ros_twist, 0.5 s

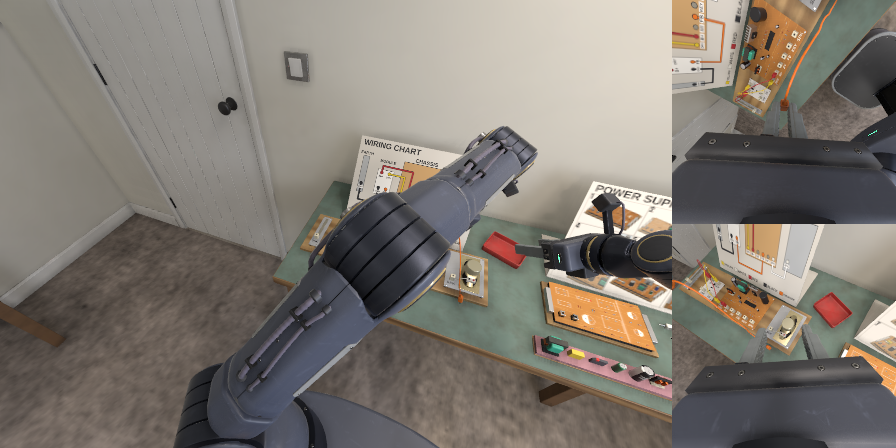R 554 -233 271, 58 41 -70, 57 -82 0, 50. L 530 -17 284, 13 29 -95, -90 -36 -24, 11. Base. Camera 48 27 735, 65 25 -72, 36 -93 0

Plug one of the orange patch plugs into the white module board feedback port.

right_twist: {linear: {x: -0.005, y: 0.139, z: -0.031}, angular: {x: 0.00, y: 0.00, z: 0.00}}
right_gripper: {position: 0.050}
left_twist: {linear: {x: 0.014, y: 0.013, z: 0.192}, angular: {x: -0.49, y: -0.33, z: 0.31}}
left_gripper: {position: 0.000}
cmd_vel: {linear: {x: 0.000, y: 0.000}, angular: {z: 0.000}}
